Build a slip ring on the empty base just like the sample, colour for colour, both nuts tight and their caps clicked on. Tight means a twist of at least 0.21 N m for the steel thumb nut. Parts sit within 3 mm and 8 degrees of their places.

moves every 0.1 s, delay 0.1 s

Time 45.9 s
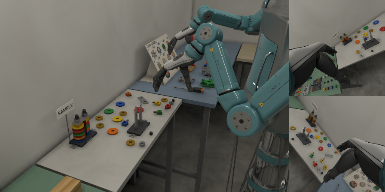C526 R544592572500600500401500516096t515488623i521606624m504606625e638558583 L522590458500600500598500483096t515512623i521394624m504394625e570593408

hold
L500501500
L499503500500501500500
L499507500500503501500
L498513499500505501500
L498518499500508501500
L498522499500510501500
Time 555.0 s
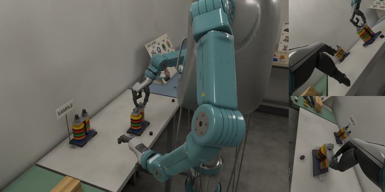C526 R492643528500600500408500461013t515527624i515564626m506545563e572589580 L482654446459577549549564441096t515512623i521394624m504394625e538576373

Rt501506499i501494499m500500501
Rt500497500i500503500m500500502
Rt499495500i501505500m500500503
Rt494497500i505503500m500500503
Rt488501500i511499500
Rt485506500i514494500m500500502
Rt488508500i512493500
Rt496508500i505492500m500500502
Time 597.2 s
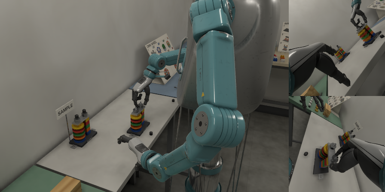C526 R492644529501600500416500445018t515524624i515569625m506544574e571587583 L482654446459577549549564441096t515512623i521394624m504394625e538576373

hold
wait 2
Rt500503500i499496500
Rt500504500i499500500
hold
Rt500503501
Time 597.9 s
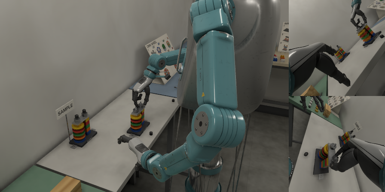C526 R492644528501600499416500446015t515527624i515569626m506544574e572587583 L482654446459577549549564441096t515512623i521394624m504394625e538576373

Rt500503501i501500500
Rt500504500
Rt500505500
Rt500506500
hold
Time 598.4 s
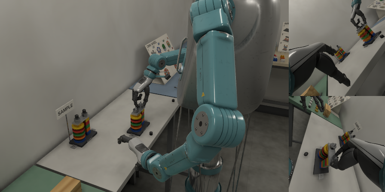C526 R492644529501600499416500446012t515530625i516570626m506544574e572587583 L482654446459577549549564441096t515512623i521394624m504394625e538576373

R500500500t500503499i500495499
Rt500507497i500491498m500500498
Rt500508497i501489498m500500497
Rm500500497
Rt500508498m500500497
Rm500500497
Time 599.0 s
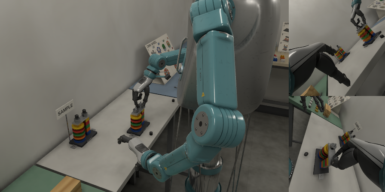C526 R492644528501600499416500446007t516534624i515567625m506544571e572587583 L482654446459577549549564441096t515512623i521394624m504394625e538576373

Rm500500497
Rt500509497m500500497
Ri501490497m500500497
Rm500500497
Rt500509497m500500497
Ri502489498
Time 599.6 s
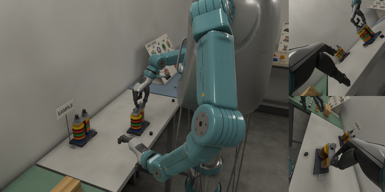C526 R493644528501600499416500446007t516534624i515567625m506544565e572587583 L482654446459577549549564441096t515512623i521394624m504394625e538576373

Rt500510497m500501498
hold
hold
Ri501488497
Rt500511497
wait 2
R500500500500501500500
R500500500500504500500
R500500500500506500500
R500500500500506500500
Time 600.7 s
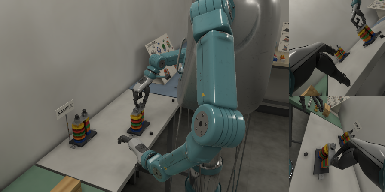C526 R493644528500600499415500448007t516535624i515567625m506545563e572588582 L482654446459577549549564441096t515512623i521394624m504394625e538576373

R500500501500504500500
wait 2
Rt501507498i501492498
Rt500502500i500498500
Rt500499500i500501500
Rt500499500i500501500
Rt500498500i500502500
Rt500497500i500502500
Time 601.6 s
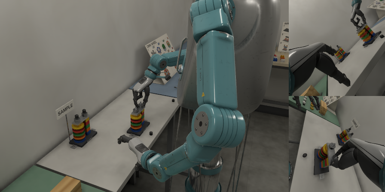C526 R493643529500600499412500453009t515533625i515569626m506545563e573589581 L482654446459577549549564441096t515512623i521394624m504394625e538576373

Rt500496500i500504500
Rt500495500i500502500m500499502
Rt500494500i500499500m500499505
Ri500497500m500498507
Rm500499507
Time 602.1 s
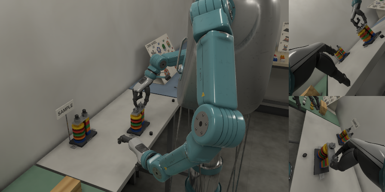C526 R493644529500600499412500453017t515526625i515571626m506544566e573589581 L482654446459577549549564441096t515512623i521394624m504394625e538576373

Rm500500506
hold
hold
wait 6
R499500499t500501500i500498500
R498500499t500503500i500495500m500500501
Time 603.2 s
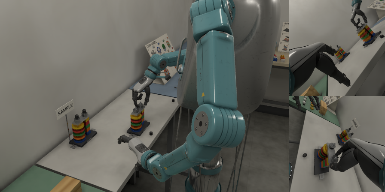C526 R493644529500600499412500453017t515525625i515570626m506543573e573589581 L482654446459577549549564441096t515512623i521394624m504394625e538576373

R498500499t500506500i500493500
R499500500i500493500
Rt500501500i500497499
Rt501514496i502484495m500500499
Rt503528489i505471488m500500497
Rt505538483i508463481
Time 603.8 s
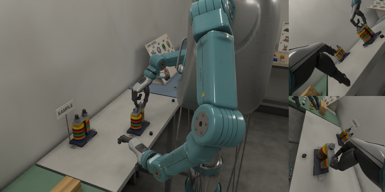C526 R492644528500600499412500453010t515529625i515565626m507543574e573589580 L482654446459577549549564441096t515512623i521394624m504394625e538576373

Rt504536483m500500497
Rt503536483i506462480m500500497
Rm500500497
Rm500500497
hold
Rm500500497
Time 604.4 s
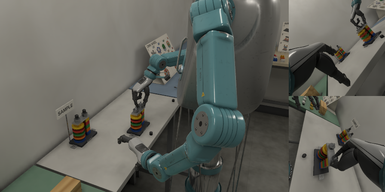C526 R492644528500600499412500453009t516530624i515564625m507544568e573589580 L482654446459577549549564441096t515512623i521394624m504394625e538576373

hold
Rm500500497
hold
R500500499500501500500
R500499499500504500500m500501499
R500499499500507500500
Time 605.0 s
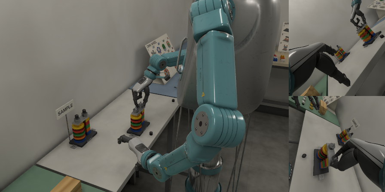C526 R492644528500600499411500454009t515530624i515564625m507544564e573589580 L482654446459577549549564441096t515512623i521394624m504394625e538576373

R500500499500507500500
R500499499500507500500
R500499500500507500500
R500500500501507500500
R500500500501507500500
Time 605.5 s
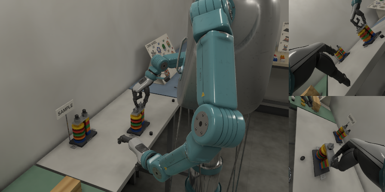C526 R492644528501600499406500466009t513530624i515564625m507545563e575591576 L482654446459577549549564441096t515512623i521394624m504394625e538576373

R500500500500508500500
R500500501500508500500
R500500501500507500500t509537483i507463481
R500500501500507500500
R500500501501507500500
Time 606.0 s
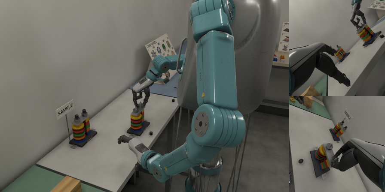C526 R492644528500600499402500478009t510530624i516563626m507545563e578593572 L482654446459577549549564441096t515512623i521394624m504394625e538576373

R500500501501508499500t511537483
R500500501500508499500
R500500501500507500500t513537482i507464481
R500499501500507500500
R500500501501508500500
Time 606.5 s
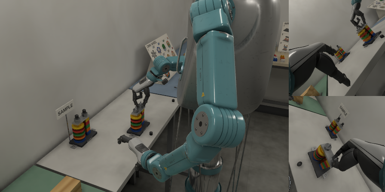C526 R492644528501600499400500491006t510532623i516561625m507545563e579595567 L482654446459577549549564441096t515512623i521394624m504394625e538576373

R500500501501507500500
R500500501500505500500
R500500502500503500500t516537482i507466482
R500500502500503500500
R500500502500503500500
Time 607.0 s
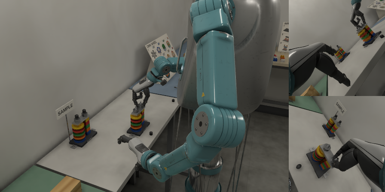C526 R492644528500600499400500499006t508532623i516561625m507545563e580596564 L482654446459577549549564441096t515512623i521394624m504394625e538576373

R501500502500503500500
R501500502501503500500
R501500502501504499500t518537482
hold
R501500502500503500500
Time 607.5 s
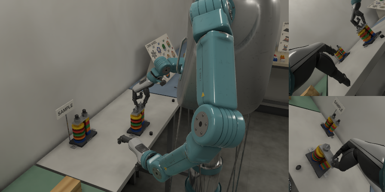C526 R492644528501600499400501504006t508532623i517561625m507545563e580597562 L482654446459577549549564441096t515512623i521394624m504394625e538576373

R500500500500500500500t519538481i506466483
hold
hold
hold
Rt520538480
Rt514524491i503478491
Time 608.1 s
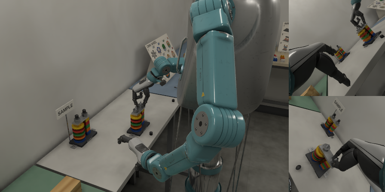C526 R491644528501600499400501503006t509532623i517560625m507545563e580597562 L482654446459577549549564441096t515512623i521394624m504394625e538576373

Rt502504499i500496499
Rt499499500i499501500
Rt499499500i498501500
Rt501498500i499502500
Rt502498500i500502500
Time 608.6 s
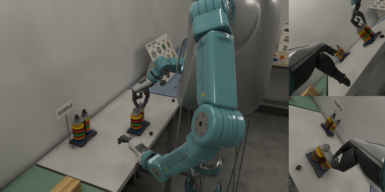C526 R492644528501600499400501503009t508529624i517563626m507545563e580597562 L482654446459577549549564441096t515512623i521394624m504394625e538576373

Rt503493500i500507499m500499503
Rt504493501i499507500m500500506
Rt505495501m500500506
Ri499503500m499500506
Rm499499505
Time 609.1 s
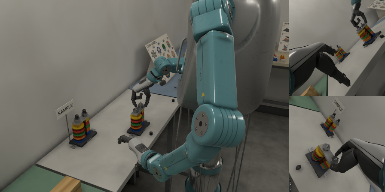C526 R492644528501600499400501504021t513522624i516570626m507544569e580597562 L482654446459577549549564441096t515512623i521394624m504394625e538576373

Rt501500500
Rt501501500m500500502
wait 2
R500495500m500500501
R500489501
R500481502
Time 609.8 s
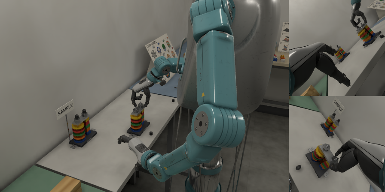C526 R492643528501600499400501504020t515523625i516572625m506543574e580597562 L482654446459577549549564441096t515512623i521394624m504394625e538576373

R502478505
R507482516500502500500
R514489528500504500500
R521497534500505500500
R525503535501505500500
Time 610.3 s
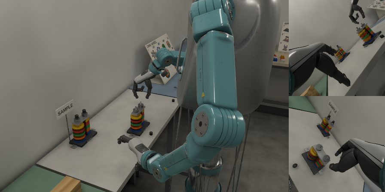C526 R494634534501600499400501507020t515523625i516572625m506543574e583595567 L482654446459577549549564441096t515512623i521394624m504394625e538576373

R527507536501505500500
R527508536500505500500
R526509535500504500500i499499500
R525511535500503500500e527478523
R523513535500503500500t501505499i500497499m500500499
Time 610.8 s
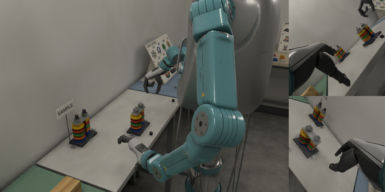C526 R508637553500600500401500515020t515523625i515572625m506543574e600588578 L482654446459577549549564441096t515512623i521394624m504394625e538576373

R521514535501503500500t500501500i500499500m500501500
R523513535501503500500t501504499i501496499m500500499
R525512535500503500500t500499500i500500501m500500501
R526513535500503500500t500502500i500499500
R527514535t500506499i500495499m500500498
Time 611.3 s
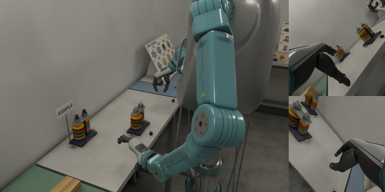C526 R519643570500600500402500520016t515526624i516569625m506543573e612576587 L482654446459577549549564441096t515512623i521394624m504394625e538576373

R526514534500502500500t500501500i500498500m500501500
R525514533500503500500t500498500i500502500m500500501
R524516531500503500500t500496501i500502501
R523517529500503500500
R517520523
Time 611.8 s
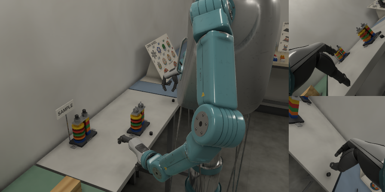C526 R533651589500600499403500524015t515526624i516569625m506543574e619565592 L482654446459577549549564441096t515512623i521394624m504394625e538576373

R511522516
R506522509501501500500
R504520504
R502516501
R501511500
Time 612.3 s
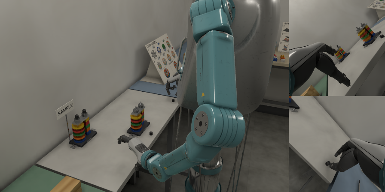C526 R539662597500600500404500527016t515525624i516569626m506543574e619568590 L482654446459577549549564441096t515512623i521394624m504394625e538576373

R500506500
hold
hold
hold
R500502500
R500504500500500499500
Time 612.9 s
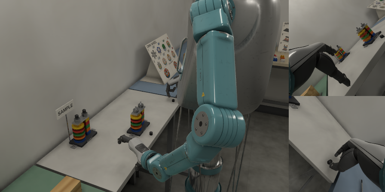C526 R539665597500600500404500527016t515525624i516569626m506543574e618570589 L482654446459577549549564441096t515512623i521394624m504394625e538576373

R500507500
R501509500
R501509499
R501508499
R500507499
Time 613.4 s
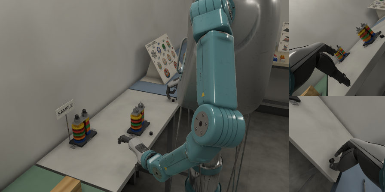C526 R540669597501600500404501527016t515525624i516569626m506543574e616572588 L482654446459577549549564441096t515512623i521394624m504394625e538576373

R501505500
R500503500
hold
R500501500
R501502500i499500500
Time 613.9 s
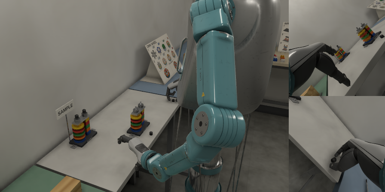C526 R540671597501600500404500527016t515525624i516569626m506543574e616574587 L482654446459577549549564441096t515512623i521394624m504394625e538576373

hold
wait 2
Rt500506500i500494500
hold
R501502501i500494500
Rt500505500i501493500
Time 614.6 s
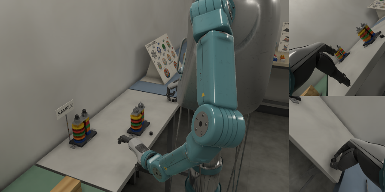C526 R540671597500600500404500527010t515530625i515565626m506543574e616574587 L482654446459577549549564441096t515512623i521394624m504394625e538576373

Rt500505500i501493500
Rt500505500i501492500
Rt500501500i501494499
Rt500504498i501492497m500500499
Rt501508497i502489496m500500497
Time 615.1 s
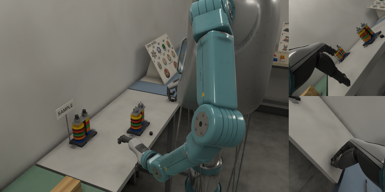C526 R539671597500600500404500527004t515533625i516561627m506543574e616574587 L482654446459577549549564441096t515512623i521394624m504394625e538576373

Rt501510497i501491497
Rm500500497
Rm500500497
Rt501508498m500500497
R502501500
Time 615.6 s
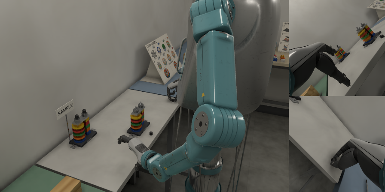C526 R540671597500600500404500527003t515533624i516559626m506544570e616574587 L482654446459577549549564441096t515512623i521394624m504394625e538576373

Rm500500497
hold
R501500500
Rt500509497m500500497
R501497500
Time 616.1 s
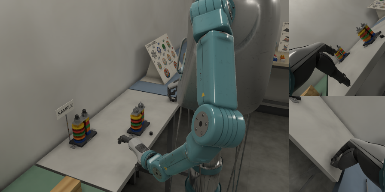C526 R540671597501600500404501527003t515533624i516559626m506544567e616573587 L482654446459577549549564441096t515512623i521394624m504394625e538576373

R500494500
R499489499t501508498m500501498
R497485498
R496482495
R494480491500499500500e503489508
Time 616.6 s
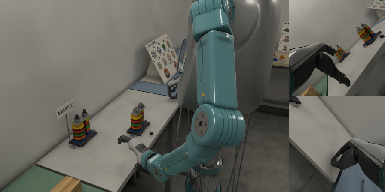C526 R540666596501600500404501527004t515534624i516559626m506545563e617571588 L482654446459577549549564441096t515512623i521394624m504394625e538576373

R489480485500498500500
R484482479499498500500
R480484474499497500500
R478485471500497500500
R477485469500497500500
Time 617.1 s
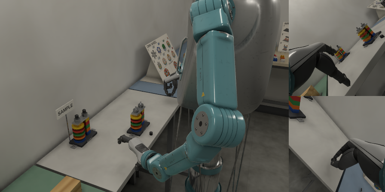C526 R532656586501600500403501523004t515534624i516559626m507545563e617569590 L482654446459577549549564441096t515512623i521394624m504394625e538576373

R478484469500497500500
R478483469500496500500
R478483469499496500500
R476483469499496500500
R475484468500496500500
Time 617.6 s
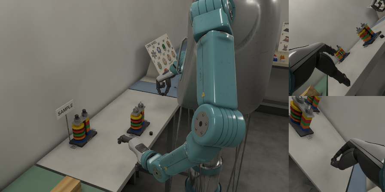C526 R522649571501600500402501518004t515534624i516559626m507545563e612576587 L482654446459577549549564441096t515512623i521394624m504394625e538576373

R475484467500497500500
R476484467500497500500
R476485468500496500500
R476486469499496500500
R477486470499497500500
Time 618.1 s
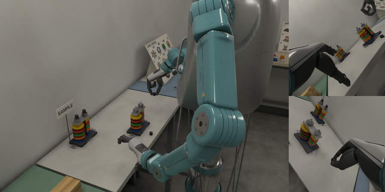C526 R508640553501600500401501511003t515534624i516559626m507545563e600586580 L482654446459577549549564441096t515512623i521394624m504394625e538576373

R479487471500498500500
R480490472500498500500
R482493473500498500500
R484496476
R487498479
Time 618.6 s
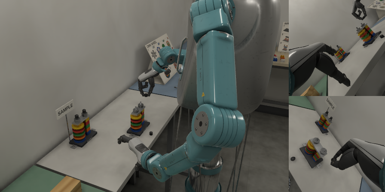C526 R498635539501600500400501507003t515534624i516559626m507545563e587594570 L482654446459577549549564441096t515512623i521394624m504394625e538576373

R489500482e486505489
R491502484
R492502487
R493502490
R495503494
